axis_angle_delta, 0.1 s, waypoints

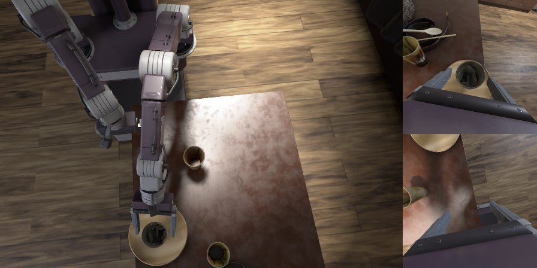R 407 -4 164, 0 0 -100, 0 -100 0, 110. L 713 62 117, 62 -12 -78, -18 -98 0, 100. Camera 734 205 1038, -33 4 -94, 11 99 0

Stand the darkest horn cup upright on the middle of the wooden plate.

right position: 0.0 0.0 0.0; rotation: 0.13 -0.99 -0.01 0.1
left position: -1.1 0.1 1.8; rotation: -0.03 -0.18 -0.98 0.5
